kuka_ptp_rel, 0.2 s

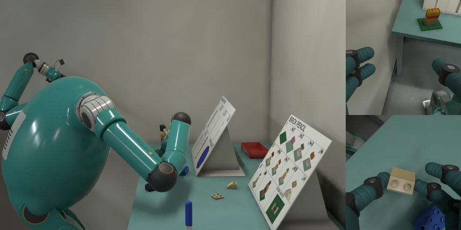R joints 47 56 -15 134 90 -82 44, 356 -96 59, -6 65 -76, 94 30 18, 34, tips 0 -24 147, 12 34 146, -12 18 146. L joints -36 22 129 135 -35 96 -108, 88 410 305, 80 -15 -58, -18 -98 0, 72, tips 0 45 145, 12 -44 147, -12 -44 147. Torso joints 378. Base. Camera -225 -1792 548, 34 93 -17, 94 -34 -1

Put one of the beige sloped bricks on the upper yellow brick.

R: PTP_REL {A1 9.51, A2 -2.92, A3 -3.39, A4 -1.15, A5 0.31, A6 -2.01, A7 7.05}
R: GRIP(18.5)
L: GRIP(72.0)
